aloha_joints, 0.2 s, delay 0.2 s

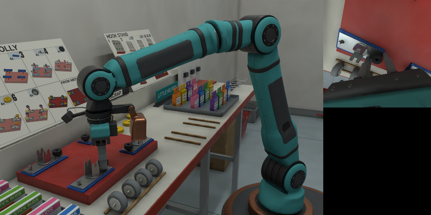R joints -53 15 90 0 75 -165, 512 591 58, -1 0 -100, 61 -80 0, 36. Base. Camera 38 1196 447, 41 -86 -30, -90 -43 -2
[-0.918, 0.266, 1.564, 0.003, 1.312, -2.876, 0.33, 0.000, 0.000, 0.000]

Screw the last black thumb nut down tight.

[-0.919, 0.266, 1.565, 0.001, 1.312, -2.345, 0.15, 0.000, 0.000, 0.000]
